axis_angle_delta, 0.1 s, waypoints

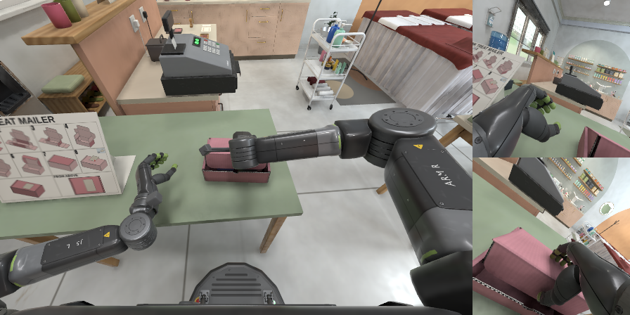R 502 -9 114, 20 -1 -98, 98 -3 20, 75, tips 14 3 124, 21 92 125, 3 92 125, -13 88 121, -27 90 108. L 428 219 155, 83 -40 -38, -54 -73 -41, 28, tips 15 -25 124, 21 -68 125, 4 -68 125, -13 -69 121, -27 -71 109. Base. Head 0 49. Camera 78 1 605, 63 0 -77, 0 -100 0

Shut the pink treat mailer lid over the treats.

right position: -0.4 0.0 -0.5; rotation: 0.05 1.00 0.00 9.0; gripper: 6.1; thumb: 0.0 0.2 0.1; index: 0.1 0.0 0.1; middle: 0.0 -0.1 0.0; ring: 0.0 0.0 0.0; little: 0.0 0.0 0.0
left position: 0.1 0.0 -0.1; rotation: -0.11 0.98 -0.15 0.4; gripper: 2.8; thumb: 0.0 0.0 0.0; index: 0.0 -0.1 0.0; middle: 0.0 0.0 0.0; little: 0.0 0.0 0.0
base: 0.0 -0.1 0.0
head: -0.3 0.0
